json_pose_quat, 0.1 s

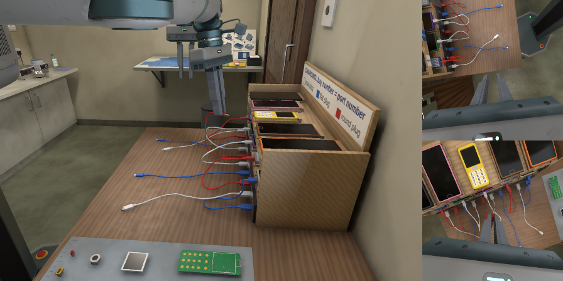R 667 -67 175, 12 -13 -98, -70 -72 1, 8. L 605 229 209, -5 -20 -98, -96 26 0, 24. Camera 524 -717 416, 16 88 -45, 98 -18 0
{"right": {"position": [0.667, -0.067, 0.175], "rotation": [0.037, 0.923, -0.375, 0.080], "gripper": 0.008}, "left": {"position": [0.605, 0.229, 0.209], "rotation": [0.084, 0.604, -0.790, 0.064], "gripper": 0.024}}

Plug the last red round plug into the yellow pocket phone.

{"right": {"position": [0.686, -0.074, 0.175], "rotation": [0.024, 0.957, -0.277, 0.086], "gripper": 0.000}, "left": {"rotation": [0.083, 0.604, -0.790, 0.064]}}
